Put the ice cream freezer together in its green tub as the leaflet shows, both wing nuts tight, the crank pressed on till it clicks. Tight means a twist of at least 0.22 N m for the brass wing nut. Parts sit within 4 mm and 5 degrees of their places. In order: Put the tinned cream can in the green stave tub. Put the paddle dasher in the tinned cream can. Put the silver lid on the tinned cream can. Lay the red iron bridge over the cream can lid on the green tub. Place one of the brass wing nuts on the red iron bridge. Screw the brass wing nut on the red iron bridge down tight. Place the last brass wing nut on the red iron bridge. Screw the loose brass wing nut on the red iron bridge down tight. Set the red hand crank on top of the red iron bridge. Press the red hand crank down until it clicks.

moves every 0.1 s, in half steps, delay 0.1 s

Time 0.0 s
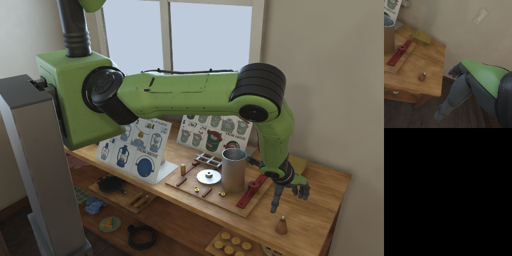C527 R568659442500600500579500562096t515488623i521606624m504606625r487607622e529551389

hold
R511496488505506495500
R527488467511518486500
R536484452516526481500
R537484448516528481500
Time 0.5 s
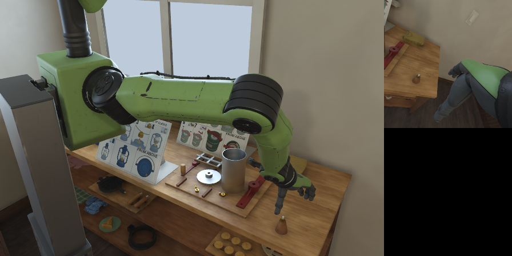C527 R572658438507600505583492555096t515488623i521606624m504606625r487607622e526554383

R537488450516528481500
R537490457514530480500
R537492461514530480500
R539494461512532482500
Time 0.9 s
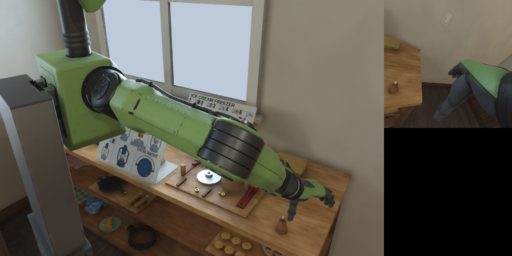C527 R581655428522597514590475534096t515488623i521606624m504606625r487607622e514567367

R539498461511534484500
R540500463509534486500
R539502467509534487500
R541502472508536489500
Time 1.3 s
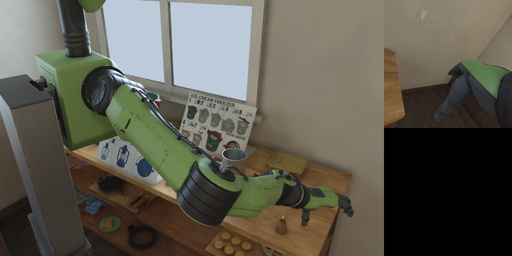C527 R590654420536592514592463510096t515488623i521606624m504606625r487607622e505585362

R542504476506538491500
R543506478505538495500
R543506480504538499500
R542504482505538503500
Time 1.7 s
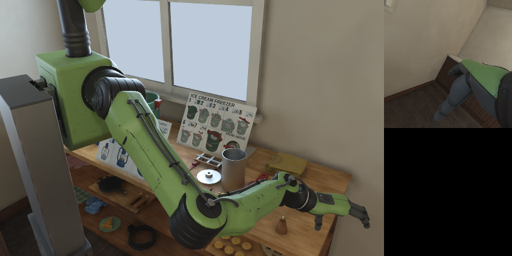C527 R598656414543590508589459483096t515488623i521606624m504606625r487607622e500605366

R542502484505536507500
R540502486504536509500
R533502486503536513500
R529500488503534517500
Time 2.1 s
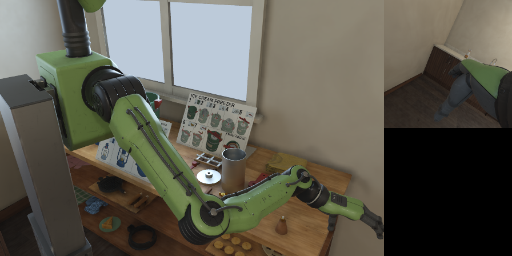C527 R607657411539592500584465458096t515488623i521606624m504606625r487607622e503618380

R526498491504532521500
R522498494503530523500
R517498495505526524500
R511494496507526526500
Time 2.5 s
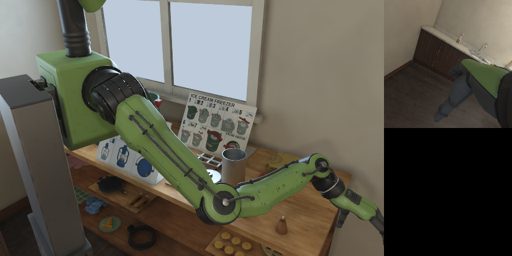C527 R611658410523597496576479439096t515488623i521606624m504606625r487607622e512621395

R506492499509524528500
R504490503509522528500
R499492504508514522500
hold
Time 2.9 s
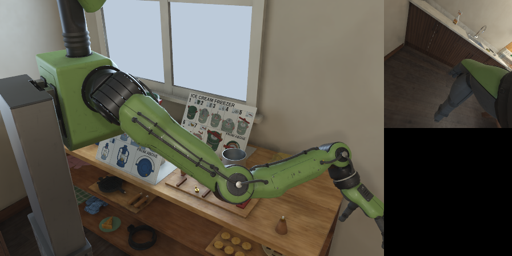C527 R612657410502600500567498426096t515488623i521606624m504606625r487607622e521616408

R496498497500502502500
R498498498
hold
Rt500499499i500502499
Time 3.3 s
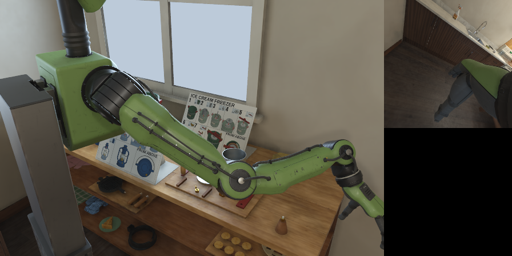C527 R612656410500600500566500425096t515488623i521606624m504606625r487607622e523615410

Rt500492497i500509496m500505498r500502499
Rt498485492i500517490m500513493r500510495
Rt499480487i500522485m500519487r500516490
Rt500483487i500517487m500518486r500517488
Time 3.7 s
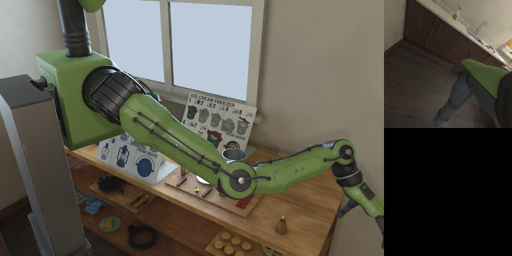C527 R612656410500600500566500425096t514478619i521615620m504614621r487612619e523615410

Ri500511490m500512490
Rt501495495i500505494m500507494r500507493
Rt500498497r500506495
Rm500501499
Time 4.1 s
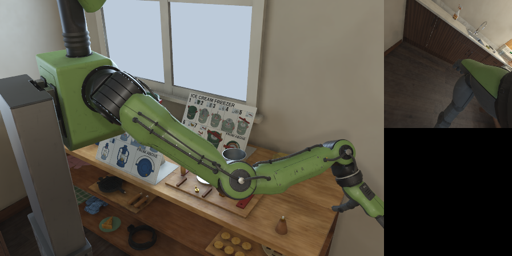C527 R612656410500600500566500425096t515464607i521630608m504630609r487627607e523615410

Rr500503498 B496500504
B484500516
B469499532
R492496500 B456498547
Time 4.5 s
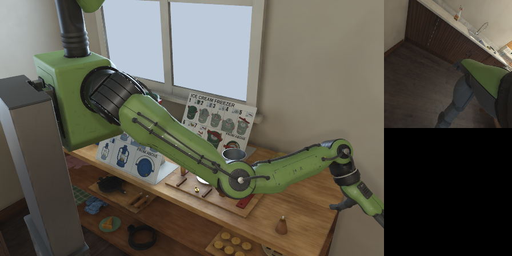C527 R611657414500600500568500427096t515464606i521630607m504630608r487631605e522615410

R490492500 B447497556
R494496501500500500500 B441497560
B441497559
B446497555
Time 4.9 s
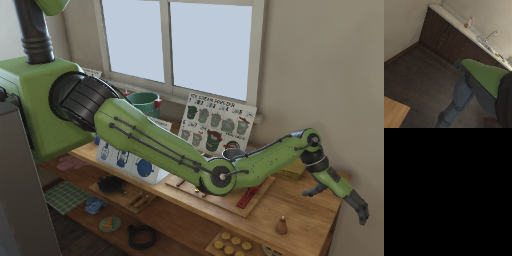C527 R596656431500600500579500439096t515464606i521630607m504630608r487631605e511615413

B456498546
R504502503 B469499532
R505502503 B484499515
B496500509
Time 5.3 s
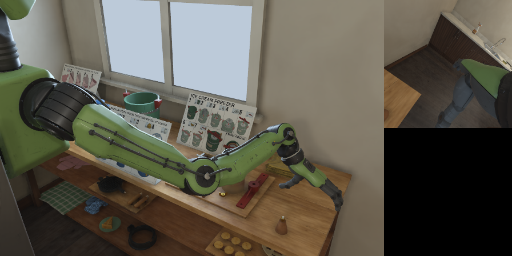C527 R584656442500600500586500449096t515464606i521630607m504630608r487631605e501615414

R506504501 B501500515
R504504503 B501500530
R497500504 B500500545
B500500557
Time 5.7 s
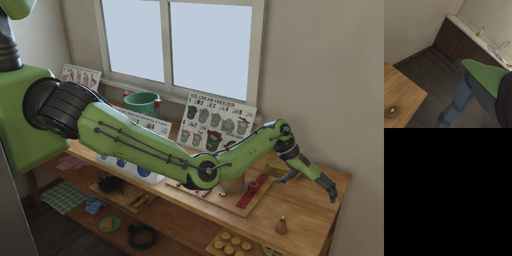C527 R584657453500600500589500454096t515464606i521630607m504630608r487631605e501615419

R495496503 B500500566
B500500572
B500500576
B500500576
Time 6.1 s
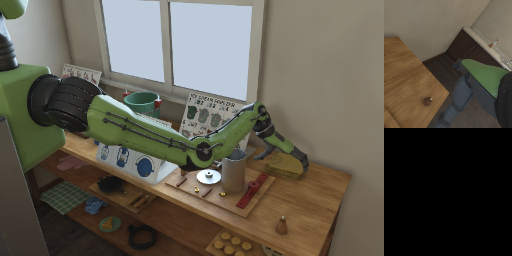C527 R572656492500600500596500473096t515464606i521630607m504630608r487631605e499615440

B500500574
B500500568
B500500560
B500500548
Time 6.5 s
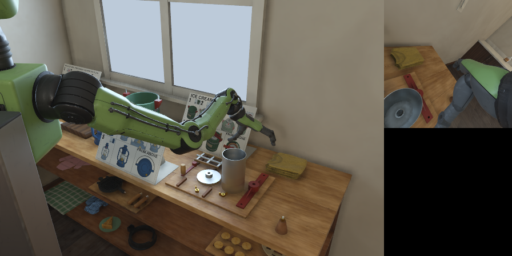C527 R553656529500600500600500493096t515464606i521630607m504630608r487631605e491615464

B500500536
R502500498 B500500522
hold
R502500498
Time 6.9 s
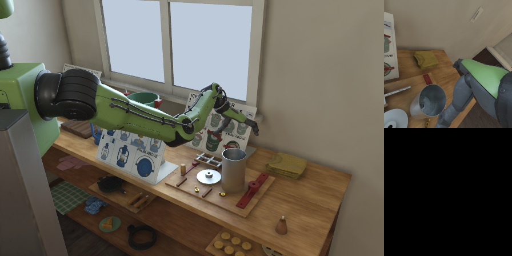C527 R542656544500600500600500503096t515464606i521630607m504630608r487631605e486615476

R502500498
hold
hold
hold
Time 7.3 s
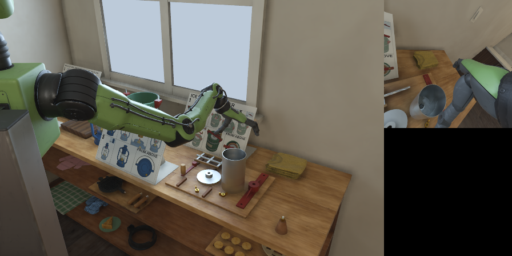C527 R542656544500600500600500503096t515464606i521630607m504630608r487631605e486615476

R500502500
R500512500e500514500
R500530500e500532500
R498544500e500544500
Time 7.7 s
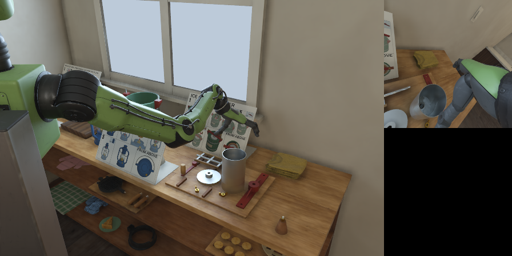C527 R542658544500600500600500503096t515464606i521630607m504630608r487631605e486615476

R500548500e500544500
R500544500e500542500
R500532500e500536500
Re500520500
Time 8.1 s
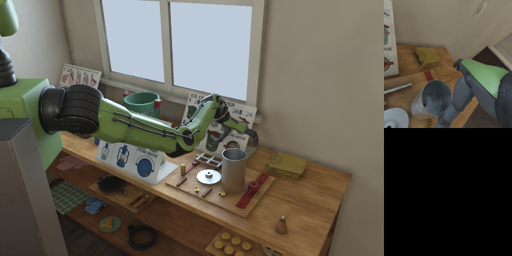C527 R542668544500600500600500503096t515464606i521630607m504630608r487631605e486625476

hold
hold
hold
R498502500
R498506500t500504504i500496504m500496504r500495504
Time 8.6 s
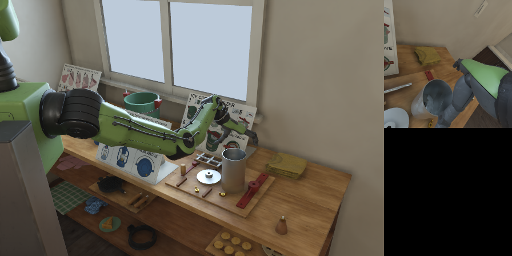C527 R542669544500600500600500503096t515464606i521630607m504630608r487631605e486627476

R496524501500496500500t500505505i500495504m500495504r500494505
R494544501500492500500i500495504m500495504
R494554501500490500500t501503503i500495504m500495504r500496503
R496554501500490500500t501502502
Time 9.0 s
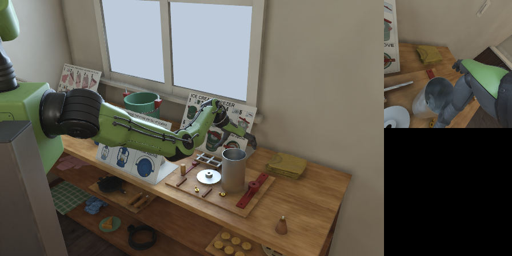C527 R542674544500600500600500505096t515468610i521625611m504626612r487626609e485629475

R498548500500490500500t500503502
R500542500500492500500t500505503i500497502m500498501
R500534500502494500500t500501501i501500500m501500500
R498524500502496500500t500503502i500497502m500498501
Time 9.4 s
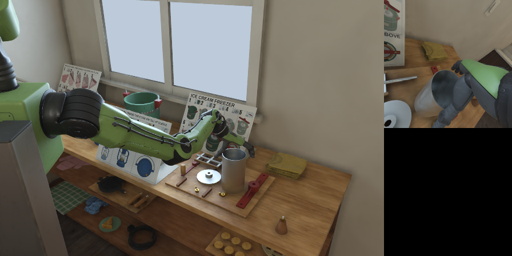C527 R541684544500600499599500512096t515471613i521622614m504622615r487623611e483631474

R498514500t500498499i500501499m500501499
hold
hold
hold
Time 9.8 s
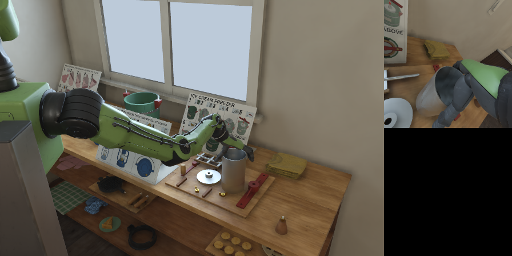C527 R541688544500600500599500514096t515471613i521622614m504623614r487623611e482632474

Rt500504502i500497502m500496503r500496503
Rt500505503i500496503m500496504
Rt500504503m500496504r500496503
Rt500498499i500497503m500495504r500496503
Ri500497503m500494504r500496503
